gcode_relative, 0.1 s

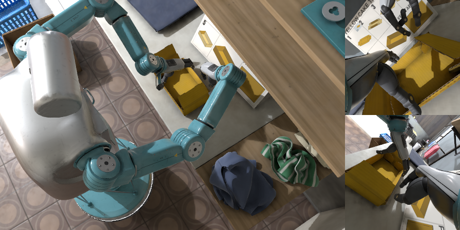R 579 -73 904, -1 1 -100, -1 100 1, 12, tips 15 28 124, 15 67 126, 6 43 75. L 506 39 849, 6 -1 -100, -100 3 -6, 96, tips 15 33 109, 21 -120 114, 4 -121 121. Base. Camera 173 -546 2155, 16 32 -93, 83 -55 -5

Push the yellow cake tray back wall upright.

T1 G91 G1 X3.8 Y4.8 Z-16.5 A0.0 B0.0 C0.0 S12.3
T2 M100 (thumb) 0.0 -1.6 0.7
T2 M100 (index) 0.0 1.4 0.1
